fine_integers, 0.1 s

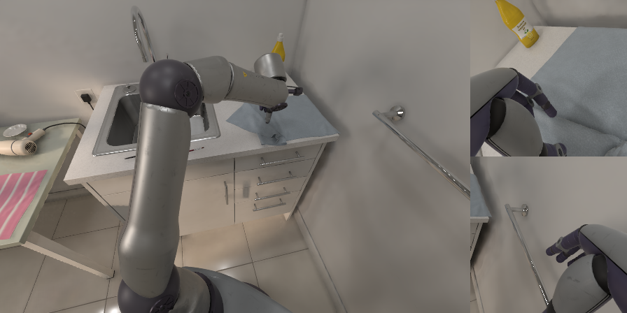R 395 -243 1225, 0 0 -100, 98 -20 0, 106, tips 16 -12 136, 28 115 137, 6 116 138, -18 116 134. L 644 201 985, -1 -1 -100, -95 -31 1, 17, tips 17 -24 137, 25 -78 138, 6 -37 98, -11 -30 88. Head 27 49. Camera 40 35 1442, 59 30 -75, 45 -89 0
39544,-24252,122500,-24344,-19857,-9,10560,1641,-1207,13575,2838,11470,13733,550,11558,13784,-1762,11578,13387,64372,20067,98499,25295,-18389,-17,1672,1665,-2423,13693,2491,-7834,13813,550,-3656,9809,-1085,-3020,8816,4693,8483

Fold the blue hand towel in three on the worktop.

39542,-24244,122502,-24343,-19858,-3,10560,1640,-1205,13575,2838,11469,13733,550,11557,13784,-1762,11577,13388,64814,23816,98465,26579,-16478,22,1681,1677,-2447,13696,2525,-7837,13812,550,-3662,9824,-1098,-3004,8781,4668,8486
